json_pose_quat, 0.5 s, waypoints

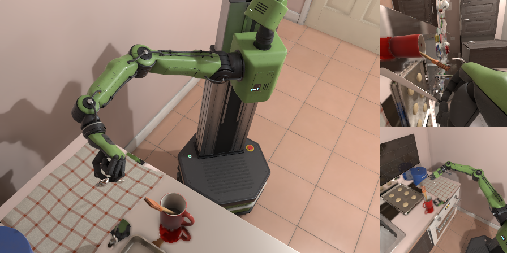R 538 -636 1075, 74 -30 -60, 52 83 23, 0, tips 18 36 107, 20 51 107, 6 45 63, -10 43 56. Camera 1118 -610 2000, -61 21 -76, 22 97 9
{"arm": {"position": [0.538, -0.636, 1.075], "rotation": [0.449, 0.294, 0.844, -0.021], "gripper": 0.000, "thumb": [0.018, 0.036, 0.107], "index": [0.020, 0.051, 0.107], "middle": [0.006, 0.045, 0.063], "ring": [-0.010, 0.043, 0.056]}}

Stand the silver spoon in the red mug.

{"arm": {"position": [0.596, -0.545, 1.123], "rotation": [0.544, 0.274, 0.790, -0.063], "thumb": [0.020, 0.048, 0.100], "index": [0.021, 0.043, 0.103], "ring": [-0.010, 0.044, 0.055]}}
